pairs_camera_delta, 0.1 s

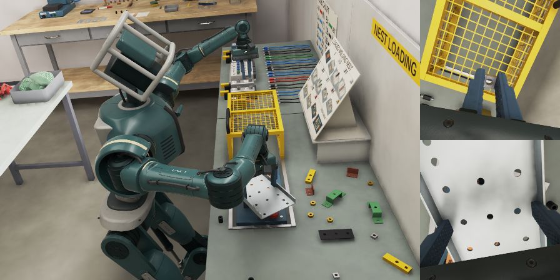R 162 161 1349, 10 85 52, -88 32 -35, 104. L 162 -285 1810, 12 94 33, -99 13 -2, 15. Base. Camera 986, -11 -84 -52

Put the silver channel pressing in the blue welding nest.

R: position x=+2 y=-15 z=+19 rotation rx=+1.2 ry=+5.4 rz=+3.4 grip=+5 | L: position x=-1 y=+0 z=+0 grip=-15 | base forward=+0 left=+0 turn_left=+0.0
